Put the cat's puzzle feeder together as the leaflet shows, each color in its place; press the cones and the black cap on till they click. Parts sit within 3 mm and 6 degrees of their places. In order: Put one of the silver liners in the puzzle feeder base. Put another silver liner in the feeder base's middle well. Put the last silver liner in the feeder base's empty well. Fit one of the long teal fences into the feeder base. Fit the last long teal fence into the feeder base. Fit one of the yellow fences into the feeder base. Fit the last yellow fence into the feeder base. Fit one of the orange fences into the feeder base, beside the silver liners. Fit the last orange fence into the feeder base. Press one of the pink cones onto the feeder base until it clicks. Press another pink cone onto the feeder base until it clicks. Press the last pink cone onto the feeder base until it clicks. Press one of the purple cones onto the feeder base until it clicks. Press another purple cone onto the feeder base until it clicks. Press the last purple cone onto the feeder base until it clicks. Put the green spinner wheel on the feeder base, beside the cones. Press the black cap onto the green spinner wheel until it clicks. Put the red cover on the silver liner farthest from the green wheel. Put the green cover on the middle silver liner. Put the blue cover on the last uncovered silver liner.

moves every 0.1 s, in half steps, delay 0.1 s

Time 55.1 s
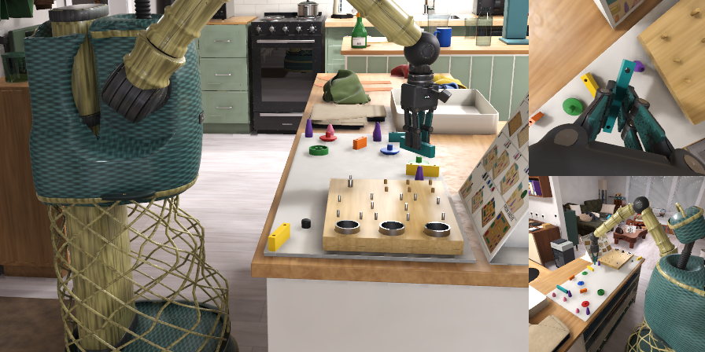C517 R594610671500600500409500459014e498479667

R494496364500530500500
R492496364498530500500
R494494364498530500500e490510446
R494492366498530500500e490512444
R494496368498530500500e496516448
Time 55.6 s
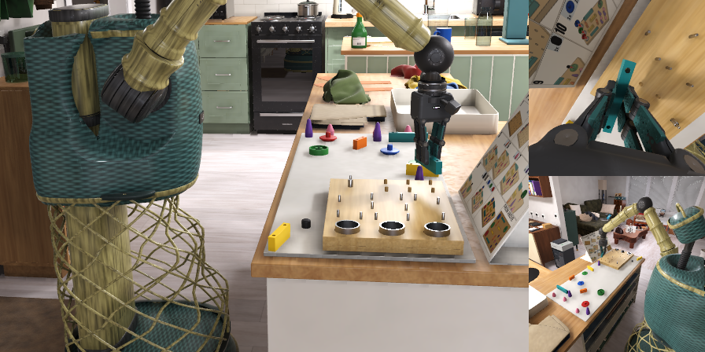C517 R592609633500600501401500486014e495481651

R493502372498530500500e500520450
R495502386498526500500
R496498402498522500500
R497498426498516500500
R498500448498512500500
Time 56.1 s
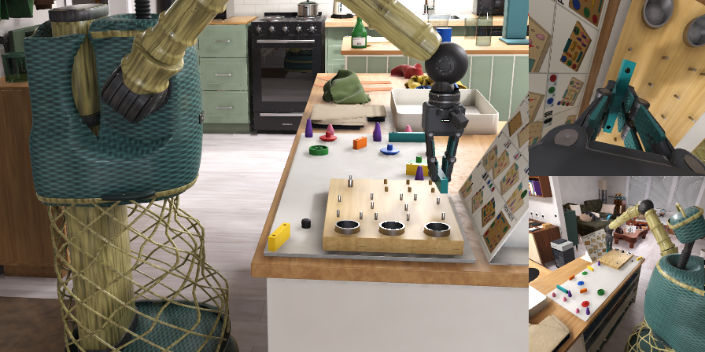C517 R590609604500600500400500509014e495487639

R501508470
R503516486500504500500
R502524496
R500526502
R500518502
